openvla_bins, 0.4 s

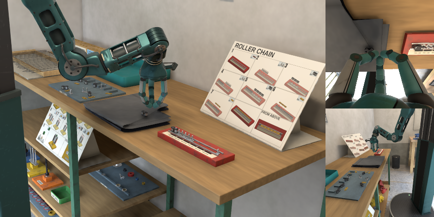R -36 -18 1457, -3 94 34, 13 34 -93, 5, tips 0 -11 153, 9 5 153, -8 5 153. Base. Camera 551, 3 -94 -33

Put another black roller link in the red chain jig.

111 129 147 127 133 129 42 128 126 128 130 129 127 126 129 128 128 128 128
